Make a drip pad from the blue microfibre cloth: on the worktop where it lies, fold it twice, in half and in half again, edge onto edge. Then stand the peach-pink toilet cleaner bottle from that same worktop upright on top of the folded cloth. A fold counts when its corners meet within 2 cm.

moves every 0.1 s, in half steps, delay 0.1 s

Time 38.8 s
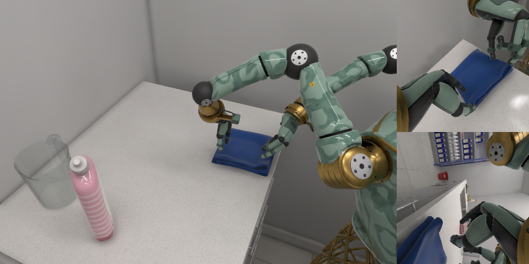C539 R542635396434575497474474407018t513518604i513560605m506537562e624584426 L515634404503597476460479411018t512482604i513439606m506463562e552567390

hold
hold
hold
R504492498e496492496 L504492496e492496501
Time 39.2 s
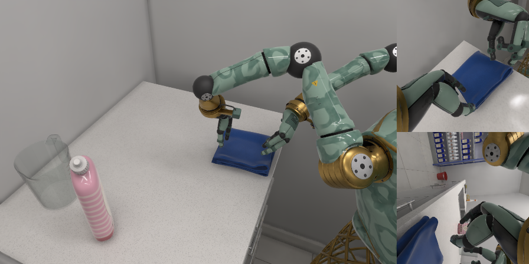C539 R542634396433574496475473407018t513518604i513560605m506537562e624584426 L515634405503597476460479411018t512482604i513439606m506463562e552567390

R504476498e496476496 L504476498e492482501
R506462497e496466498 L504462498e492468501
R506454497e496460498 L504454498e494462501
R504456500e496460498 L504456500e494464503
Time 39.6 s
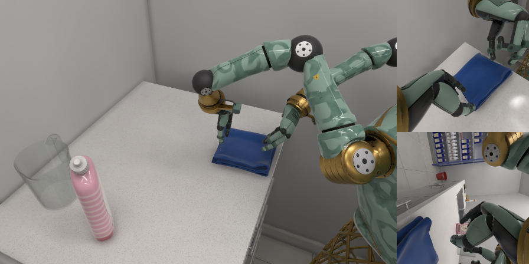C539 R542628396433574496475473407018t513518604i513560605m506537562e624576426 L515628404503597476460479411018t512482604i513439606m506463562e552560389

R502466500e494468499 L504464500e492468505
R502480500e494482499 L504480500e492482503
R504494498e496496498
Re498502498
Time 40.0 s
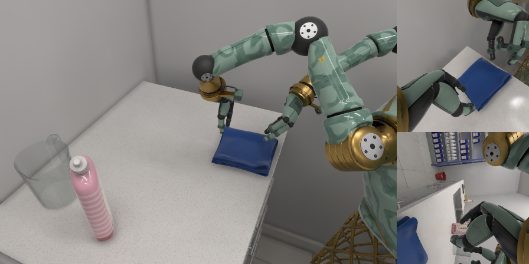C539 R542621396433574496475473407018t513518604i513560605m506537562e624571426 L515621405503597476460479411018t512482604i513439606m506463562e552554389

hold
L504498498
hold
R506496503502502500500 L497498490501494494500
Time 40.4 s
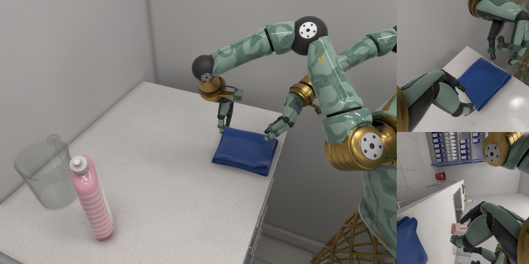C539 R542621396433574496475473407018t513518604i513560605m506537562e624571426 L515621405503597476460479411018t512482604i513439606m506463562e552554389

R511490511502504498500 L488498479503486488500
R516484518502506496500 L478500464504474477500
R523480526503508494500 L469500451507462469500
R525476530505508493500 L462498446511456467500
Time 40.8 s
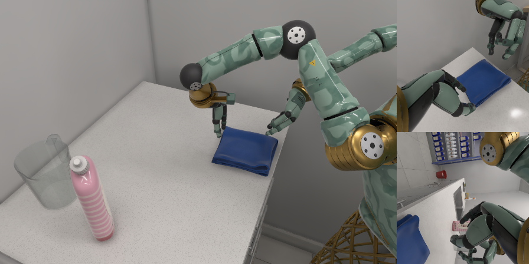C539 R545618401435576501470475408018t513518604i513560605m506537562e628566426 L510621398524595481475488404018t512482604i513439606m506463562e541556384

R525476532505508493500 L462498444513454467500
R525476532505510493500 L466498443513454467500
R525476532504510496500 L468500445515454468500
R525476532504508496500 L468500445517454472500
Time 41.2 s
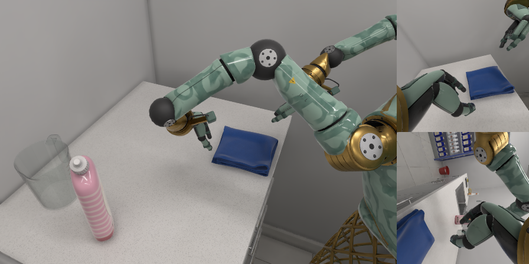C539 R550613408439579508462480410018t513518604i513560605m506537562e633559425 L502621386551586505509500400018t512482604i513439606m506463562e527561371

R525478532505508493500 L468500445517454474500
R523478530505508493500 L470500445519454474500
R523478530503508494500 L470500445522452476500
R523478532505510493500 L470500445520450478500
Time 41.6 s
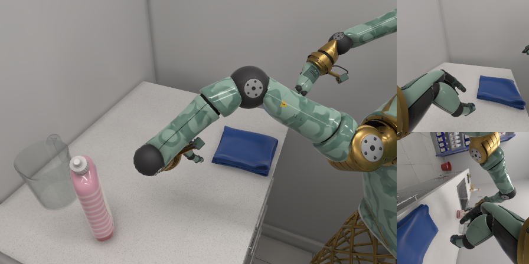C539 R554608415444581514456485411018t513518604i513560605m506537562e638554422 L494620376560571537545509411018t512482604i513439606m506463562e520566356

R525478532505510493500 L468498443520450480500
R528478533505510493500 L466496443520450482500
R528478537507512493500 L464494441518448482500
R528478539509512493500 L459492438516446484500
